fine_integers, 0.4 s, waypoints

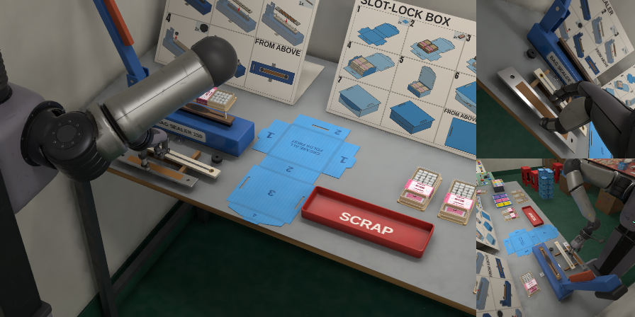R 370 -77 40, 0 0 -100, 100 1 0, 35, tips 12 15 105, 20 63 105, 5 63 105, -8 34 54. Camera -685 -938 1239, 64 38 -67, 49 -87 -3
37005,-7730,3952,-22131,-22285,-32,3535,1207,1509,10455,2017,6269,10511,527,6338,10497,-811,3380,5435

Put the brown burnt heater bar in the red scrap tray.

37551,-7755,4593,-22133,-22289,-32,3697,1282,1407,10457,2017,6469,10511,527,6446,10495,-814,3375,5445
